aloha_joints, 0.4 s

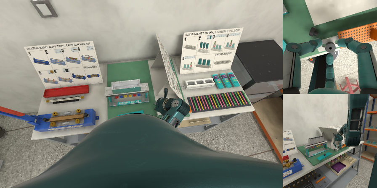R joints 45 -1 111 40 -99 98, 355 -176 67, 9 -10 -99, -71 -71 0, 40, tips 0 -29 153, 25 14 153, -25 14 153. Torso joints 748. Base. Head -7 62. Camera 94 -8 823, 47 -6 -88, -12 -99 0
[0.784, -0.015, 1.932, 0.704, -1.732, 1.705, 0.27, 0.000, -0.029, 0.153, 0.025, 0.014, 0.153, -0.025, 0.014, 0.153, 0.748, 0.000, 0.000, 0.000, -0.121, 1.082]

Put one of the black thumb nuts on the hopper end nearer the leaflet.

[0.785, -0.015, 1.929, 0.704, -1.729, 1.702, 0.22, 0.000, -0.024, 0.153, 0.021, 0.011, 0.153, -0.021, 0.011, 0.153, 0.748, 0.000, 0.000, 0.000, -0.121, 1.082]
